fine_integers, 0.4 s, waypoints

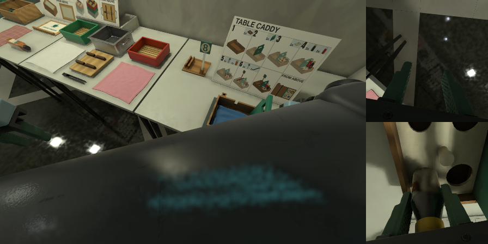R 257 -470 90, 23 -13 -97, 50 87 0, 41. L 331 327 232, 0 0 -100, -1 100 0, 43. Base. Head -15 62. Camera 126 -17 530, 45 -12 -88, -26 -97 0
25735,-46961,8994,7477,27864,-999,4058,33145,32698,23229,-86,31412,-36,4347,0,0,0,-2620,10805

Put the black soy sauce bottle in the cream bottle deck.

25751,-47017,8000,7475,27859,-1012,3061,33096,32736,23192,-108,31398,-44,4347,27,-44,0,-2622,10804
